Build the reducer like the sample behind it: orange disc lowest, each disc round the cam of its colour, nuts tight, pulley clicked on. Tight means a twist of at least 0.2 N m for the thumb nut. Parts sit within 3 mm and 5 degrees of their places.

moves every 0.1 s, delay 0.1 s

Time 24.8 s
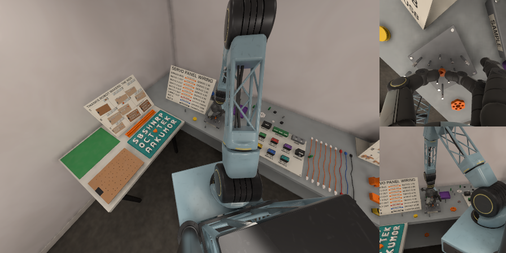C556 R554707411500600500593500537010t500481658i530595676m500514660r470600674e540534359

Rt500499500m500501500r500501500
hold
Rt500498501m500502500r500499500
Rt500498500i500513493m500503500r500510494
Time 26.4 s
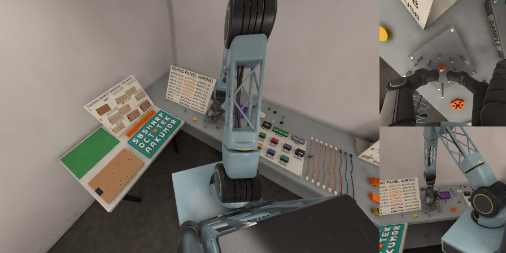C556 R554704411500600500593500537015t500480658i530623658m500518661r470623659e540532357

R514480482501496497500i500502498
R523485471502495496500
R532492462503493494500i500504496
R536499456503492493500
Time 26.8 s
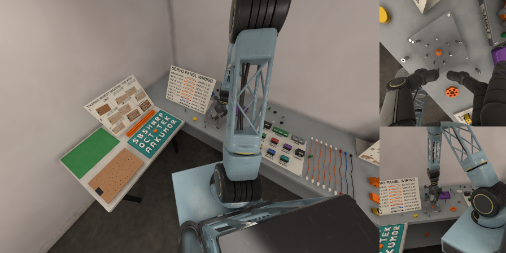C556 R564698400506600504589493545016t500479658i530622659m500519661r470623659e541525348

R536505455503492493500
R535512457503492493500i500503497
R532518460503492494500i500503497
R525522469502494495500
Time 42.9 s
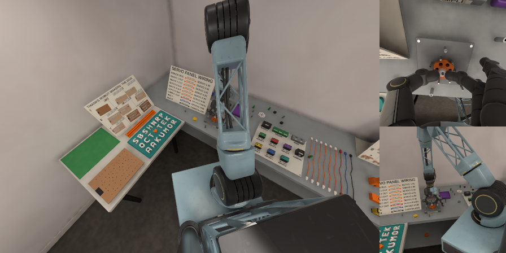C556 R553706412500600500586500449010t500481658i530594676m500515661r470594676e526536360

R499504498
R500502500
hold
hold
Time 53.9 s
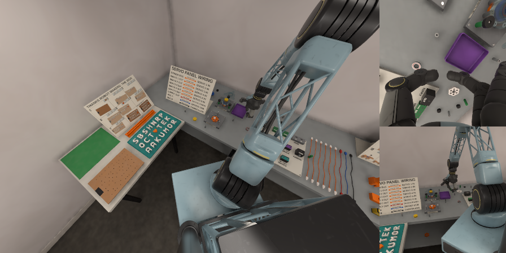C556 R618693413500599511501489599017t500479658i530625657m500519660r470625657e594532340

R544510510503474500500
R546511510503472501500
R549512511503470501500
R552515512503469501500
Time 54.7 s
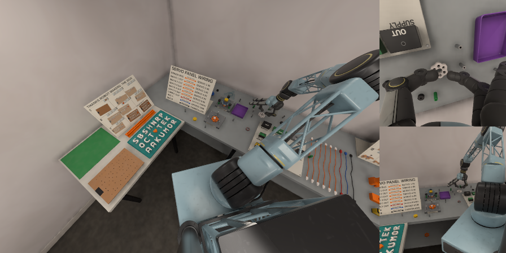C556 R658705423485598512425480564017t500479658i530625657m500519660r470625657e636565332

R509511503501494500500
hold
hold
R499500500
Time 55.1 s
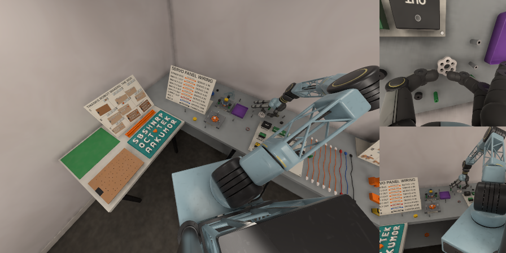C556 R662709424483598512421479557017t500479658i530625657m500519660r470625657e638569332

hold
hold
hold
hold
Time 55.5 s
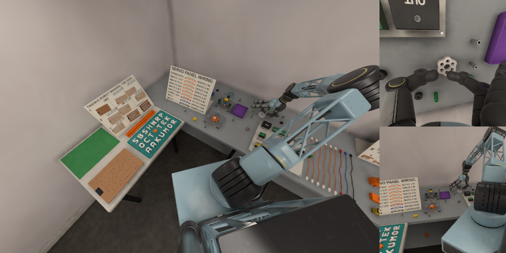C556 R662710424483598512421479557017t500479658i530625657m500519660r470625657e638569332

hold
R496493506499503499500
R491486514498508497500
R483484526496515495500
R477486534495520495500
R475490539494522494500e464495539
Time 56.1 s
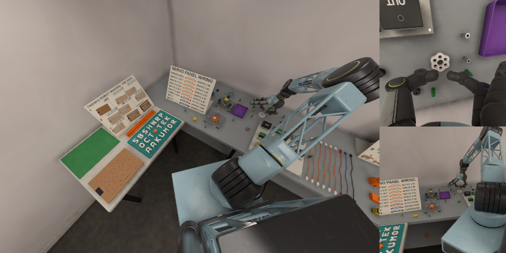C556 R657704432490599510431485570017t500479658i530625657m500519660r470625657e627564343

R477494538493523494500
R479498534493521495500
R483504527495516497500
R489507516497510498500
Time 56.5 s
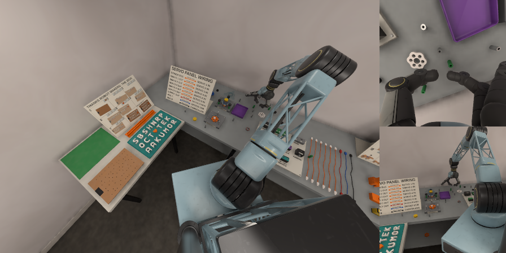C556 R648703447499600502456498590017t500479658i530625657m500519660r470625657e613567359

R496504507
hold
hold
hold
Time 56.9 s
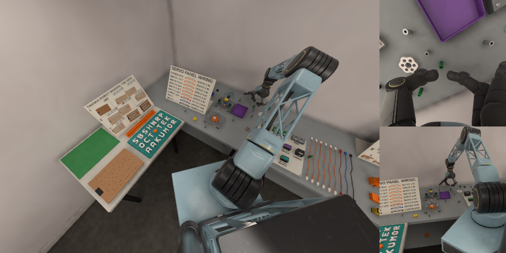C556 R646704450500600500462500592017t500479658i530625657m500519660r470625657e612568361

hold
hold
R500507499
R500514498
R500517498
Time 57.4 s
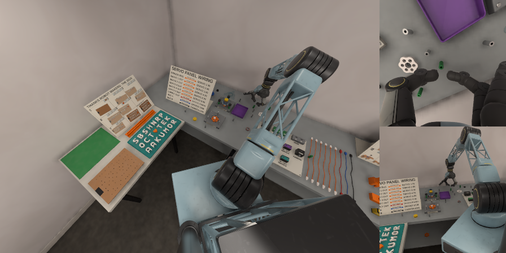C556 R646706450500600500462500592017t500479658i530625657m500519660r470625657e612570362

R500514499
R500509499
R500506499
hold
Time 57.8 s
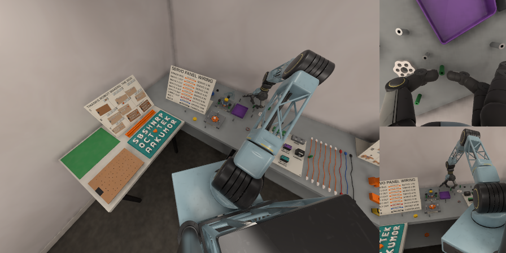C556 R646712449500600500462500592017t500479658i530625657m500519660r470625657e613572363

R500501500
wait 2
Rt500502500m500498500
Rt500505500m500495500
Rt500505500
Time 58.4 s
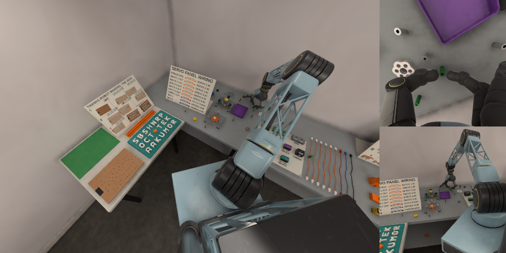C556 R646712449500600500462500592013t500480658i530625657m500517660r470625657e613572363

Rt500504500m500495500
Rt500504500m500495500
Rm500495500
Rt500500499m500498499
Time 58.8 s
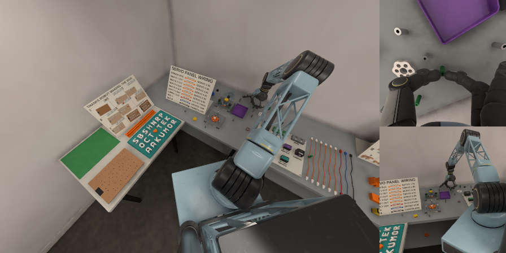C556 R646712449500600500462500592006t500484659i530625657m500513661r470625657e613572363

Rt500502497i500497503m500494496r500497502
Rt500505496i500493506m500491494r500493506
Ri500491508r500493506
R499498499t500507497i500492506m500490495r500492506
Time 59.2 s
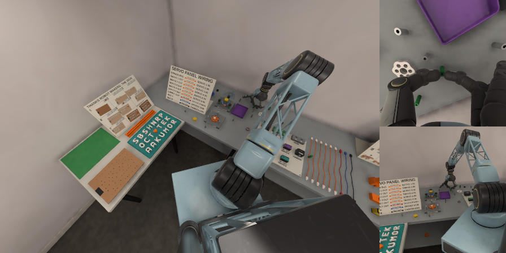C556 R646712449500600500462500592006t500483658i530619662m500512660r470619662e613572363

R496489496i500492506r500492506
R490478492500498500500i500493505r500492506
R478470484500495500500r500492505
R467470475500493500500r500492505
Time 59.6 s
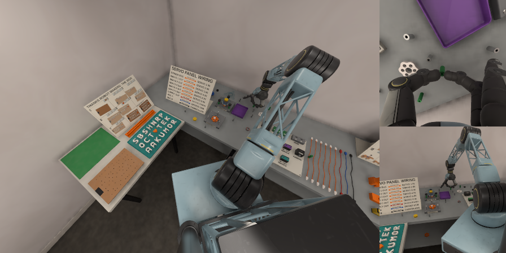C556 R641704445500600500458500591006t500483658i530607671m500512660r470609669e610563359

R459473470499491500500
R455476468499490500500i500502499r500494503
R453480469499490501500e483464477
R451482469499490501500r500495502e483468478
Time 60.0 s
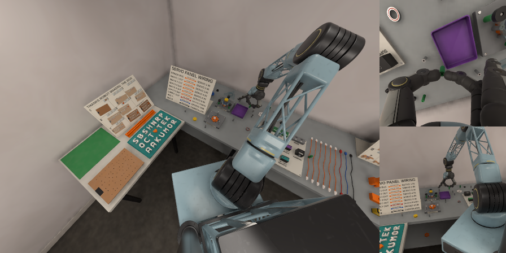C556 R623693432501600501446500584006t500483658i530607671m500512660r470601673e602545349

R450485471499490501500r500495502
R447486474499490500500r500495502
R445488476499490500500
R444489479499489501500
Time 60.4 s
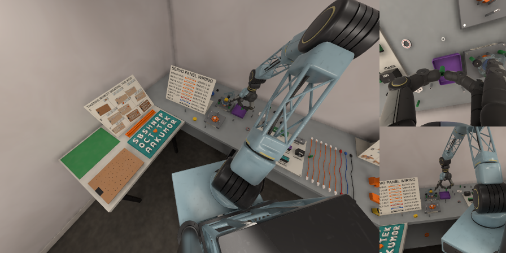C556 R600687420501600501434500575006t500483658i530608670m500512660r470596676e591532342

R444491483499489501500
R443493486499489501500
R441495489499489501500
R440497492499490500500
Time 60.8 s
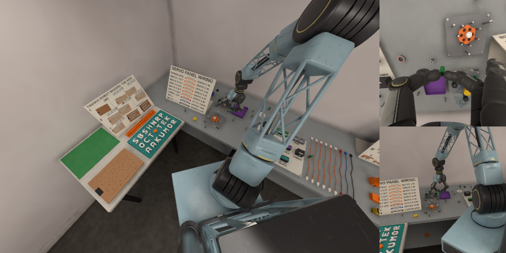C556 R575684413500600500422500562006t500483658i530608670m500512660r470595676e579525339

R440499495499490500500e478496505
R441503496500489501500e481499508
R444508497500490501500e480503513
R448513499500491501500
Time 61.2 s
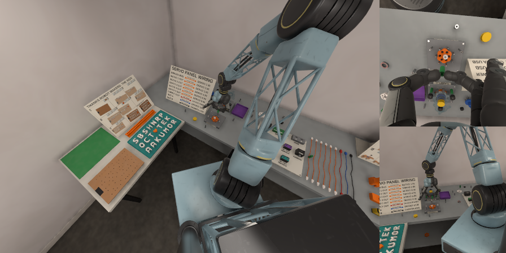C556 R549685412501600500413500549006t500483658i530608670m500512660r470595676e569524343

R462519500500493501500
R479520500
R492513500500499500500
R497504500
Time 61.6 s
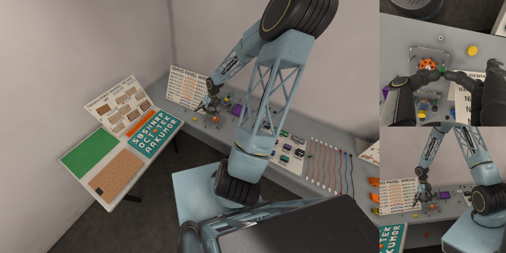C556 R538693411500600500410500544006t500483658i530608670m500512660r470595676e564528349

hold
hold
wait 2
R500501500
R500503500
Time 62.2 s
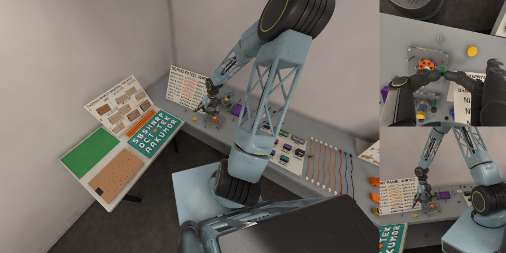C556 R538693411500600500410500544006t500483658i530608670m500512660r470595676e564528350

R501505501
R501506502
R501505501
R500504500
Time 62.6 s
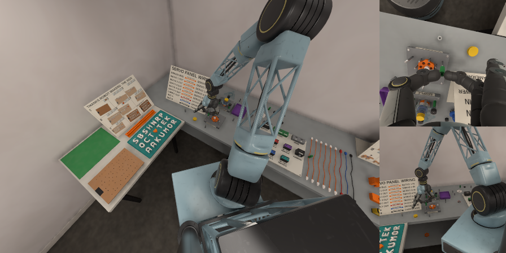C556 R538695412500600500410500544006t500483658i530608670m500512660r470595676e564530351

hold
hold
hold
R500506500
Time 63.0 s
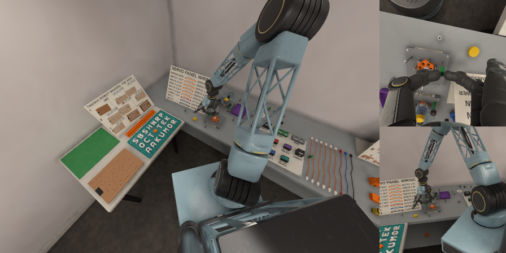C556 R538696412500600500410500544006t500483658i530608670m500512660r470595676e563530352

R500513500
R500517500
R500517500
R500516500
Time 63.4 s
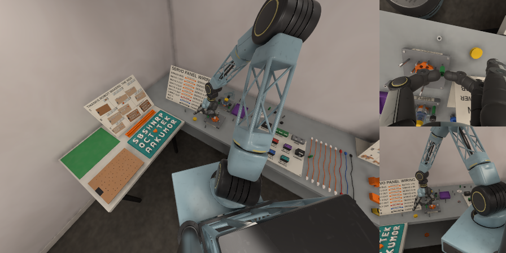C556 R538702412500600500410500544006t500483658i530608670m500512660r470595676e563534356

R500515500
R500509500
hold
hold
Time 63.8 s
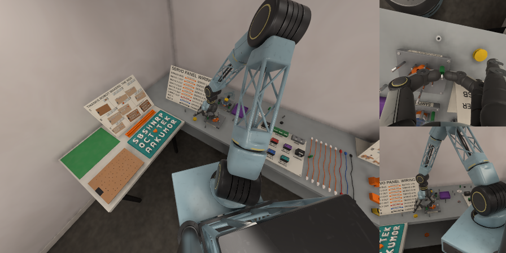C556 R538706412500600500410500544006t500483658i530608670m500513660r470595676e562536359

Rt500505497m500493497
Rt500502499m500498499
Rt500499500m500501500
hold
Rt500498500m500501500
Rt500498500m500502500
Rt500496500m500504500
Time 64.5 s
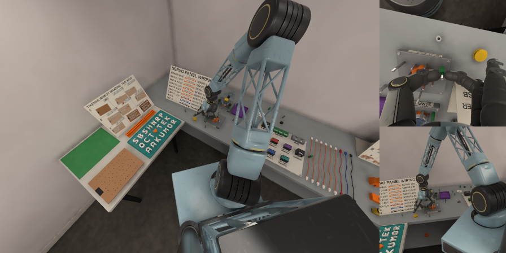C556 R538706412500600500410500544009t500482658i530608670m500514660r470595676e562536359

Rt500496500i500505496m500505500r500510495
Ri500508494m500504500r500519489
Rt500499500i500513490r500520488
Ri500511491r500517488
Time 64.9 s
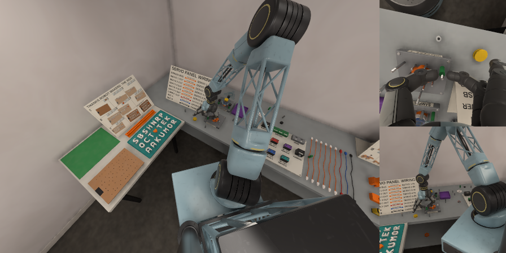C556 R538706412500600500410500544017t500478658i530616665m500519660r470612667e562536359

Ri500508493r500511492
R500498500r500508494
R500490500i500503497
R501481499
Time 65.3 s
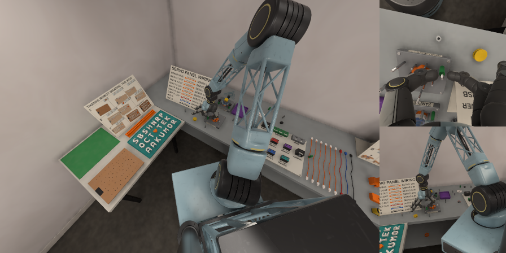C556 R538705412500600500410500544017t500478658i530624658m500519660r470624658e562535358

R509479497500500501500
R521483495
R537487493500501502500
R549490490501502502500
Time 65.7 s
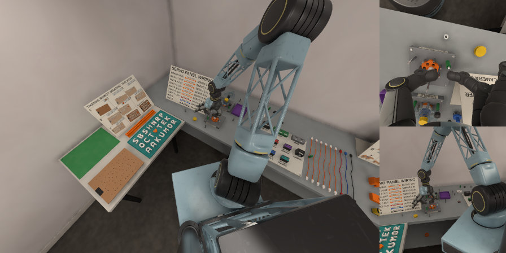C556 R544697410499600500410499544017t500478658i530624657m500519660r470624657e566531352

R556493490501503503500r500500499
R558497490501503503500
R560500492501502502500r500502498
R561500493501502502500e544506479
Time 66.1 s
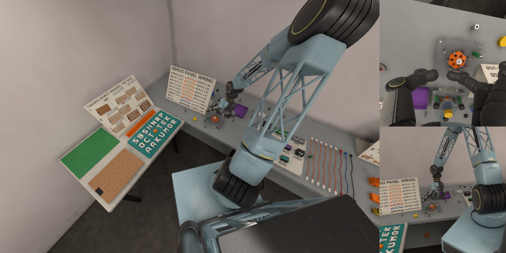C556 R572695406495600503412494547017t500478658i530624657m500519660r470621661e586529340

R561501496501503503500
R563502499501503503500
R562503502501502502500
R561504505502502502500
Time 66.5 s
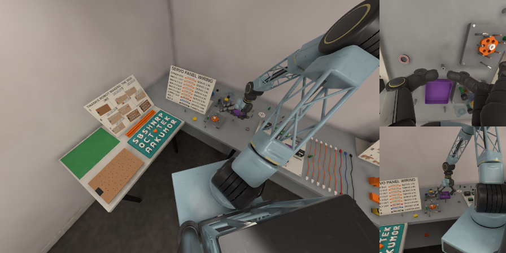C556 R599695405491599505414490550017t500478658i530624657m500519660r470623658e605534332

R560505508502503502500
R560506511502503502500
R559507514502503502500
R559507516502503502500
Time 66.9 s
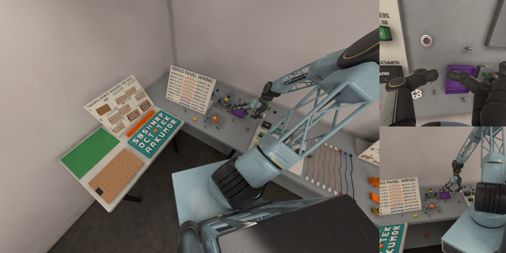C556 R625698410487599508417485553017t500478658i530624657m500519660r470623658e622544327

R558509519502502502500
R556510520502502502500
R554513521502502501500e528537502
R550515520502502501500
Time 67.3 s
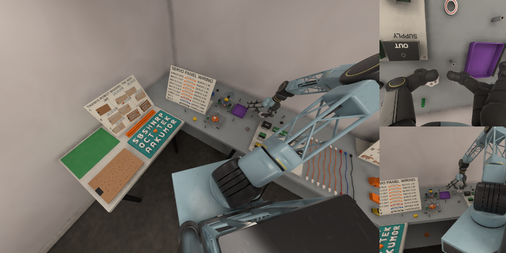C556 R650703419483598510419481555017t500478658i530624657m500519660r470623658e635560327

R539517515501502501500
R525517511501502500500
R511511506
hold
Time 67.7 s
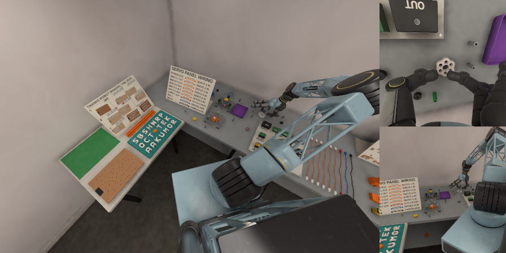C556 R662710424482598511421479557017t500478658i530624657m500519660r470623658e641572329

hold
hold
hold
R499507500
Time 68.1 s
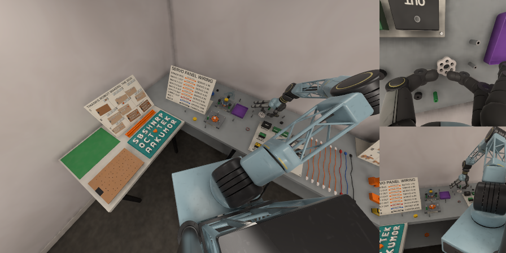C556 R662710424483598512420479557017t500478658i530624657m500519660r470623658e641571329

R499513500
R499516501
R500514501
R500510500
